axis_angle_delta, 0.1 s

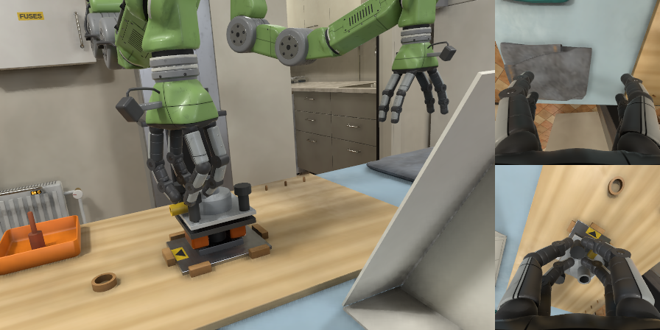R 610 -175 126, 0 0 -100, -85 -52 0, 10, tips 19 -13 147, 18 13 147, -18 13 147, -18 -13 146. L 478 386 153, 0 0 -100, 0 -100 0, 126, tips 18 74 147, 18 -74 147, -18 -74 147, -18 74 147. Base. Camera 1091 -290 280, -89 38 -25, 41 91 -9

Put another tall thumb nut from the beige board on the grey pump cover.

right position: 0.0 0.0 0.0; rotation: 0.00 0.00 1.00 29.5; gripper: 1.1; thumb: 0.0 0.0 0.0; index: 0.0 0.1 0.0; middle: 0.0 0.0 0.0; ring: 0.0 0.0 0.0
left position: 0.0 0.0 0.0
